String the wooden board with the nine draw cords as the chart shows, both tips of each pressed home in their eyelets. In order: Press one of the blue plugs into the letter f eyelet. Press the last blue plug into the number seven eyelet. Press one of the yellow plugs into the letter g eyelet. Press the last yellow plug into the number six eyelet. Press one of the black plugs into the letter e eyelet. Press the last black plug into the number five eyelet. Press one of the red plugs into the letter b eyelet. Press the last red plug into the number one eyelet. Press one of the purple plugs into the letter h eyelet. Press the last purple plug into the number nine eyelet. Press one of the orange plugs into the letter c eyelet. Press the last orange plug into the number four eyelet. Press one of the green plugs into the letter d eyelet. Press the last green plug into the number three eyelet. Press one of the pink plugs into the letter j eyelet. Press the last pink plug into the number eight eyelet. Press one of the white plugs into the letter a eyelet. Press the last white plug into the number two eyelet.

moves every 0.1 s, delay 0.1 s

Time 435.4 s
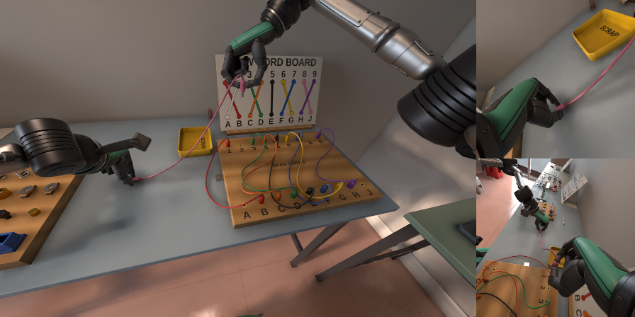C543 R501533350499595470400500504002t518533607i518556609m507545563r490543556l478542551e570514301 L430585321500600500535500406001t515466624i516443625m507456565r490459558l479460553e377534238

L511479502502503497500
L521476505503507495500m500499499r499499499l500499499
L530477507505510492500
L537478509507512490500
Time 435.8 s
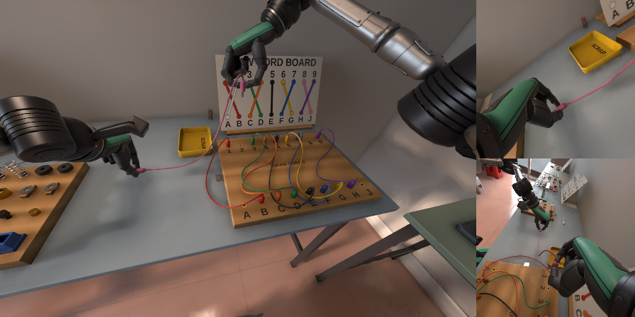C543 R501533350499595470400500504002t518533607i518556609m507545563r490543556l478542551e570514302 L437576323506600504528502404001t515466624i516443625m507456563r490459556l478459551e377532239

R503501499 L542478510507513488500r500498499e504497510
R508502497500501500500 L543478510507514488500
R517505494499504500500 L543478510508514488500
R527509490499506500500 L544478510508514488500
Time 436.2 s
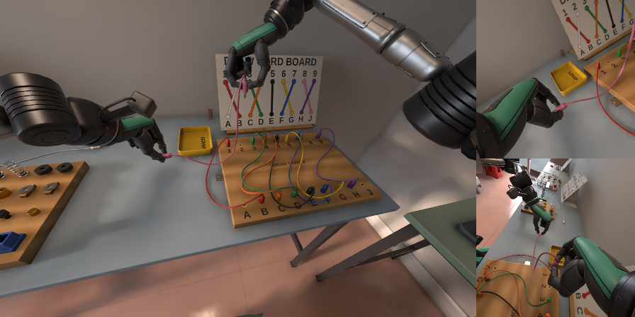C543 R503533349499595469400500505002t518533607i518556609m507545563r490543556l478542551e572515301 L456567327524596511509509401001t515466624i516443625m507455563r490457556l478458551e379531243

R537512487500508501500e547508483 L544478511508514488500
R544514484500509501500e552509475 L544478511507514487500
R547516483499510500500e549511472 L544478511508513487500
R548516483499510500500e544512470 L543478511508513488500
